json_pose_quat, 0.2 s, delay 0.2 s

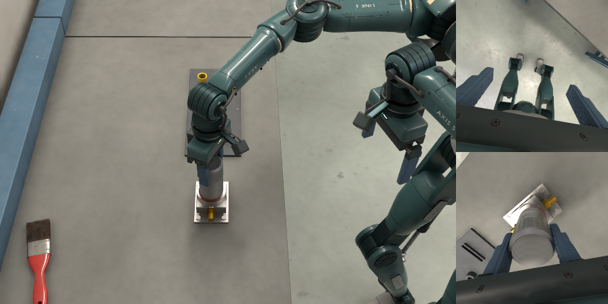R 614 -196 116, -1 1 -100, 76 65 0, 53. L 368 49 323, 0 0 -100, 0 -100 0, 110. Camera 923 644 1191, -25 -61 -75, -92 38 0
{"right": {"position": [0.614, -0.196, 0.116], "rotation": [0.008, -0.419, -0.908, -0.003], "gripper": 0.053}, "left": {"position": [0.368, 0.049, 0.323], "rotation": [0.000, 1.000, 0.000, 0.000], "gripper": 0.110}}

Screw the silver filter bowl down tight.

{"right": {"rotation": [0.008, -0.434, -0.901, -0.004], "gripper": 0.044}, "left": {"position": [0.369, 0.049, 0.323]}}
